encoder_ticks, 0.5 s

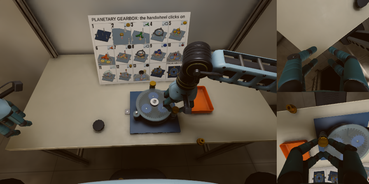R joints 78 51 -82 128 -97 93 171, 365 -146 93, 0 0 -100, 9 100 0, 20, tips 18 -17 131, 19 19 131, -19 6 127, -19 -4 127. L joints 116 109 -109 139 -90 100 -99, 289 370 134, 0 0 -100, -65 -76 0, 28, tips 19 22 131, 19 -23 131, -19 -22 131, -19 21 131. Torso joints 699. Base. Head -1 56. Camera 124 -1 537, 56 -1 -83, -2 -100 0
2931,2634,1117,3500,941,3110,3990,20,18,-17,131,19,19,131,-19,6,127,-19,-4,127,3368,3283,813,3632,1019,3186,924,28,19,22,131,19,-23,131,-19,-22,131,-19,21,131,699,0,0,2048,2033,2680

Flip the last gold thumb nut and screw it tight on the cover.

2935,2621,1113,3495,943,3110,3822,29,18,-23,131,19,25,131,-19,14,128,-19,-13,128,3368,3283,813,3632,1019,3186,924,28,19,22,131,19,-23,131,-19,-22,131,-19,22,131,699,0,0,2048,2034,2680
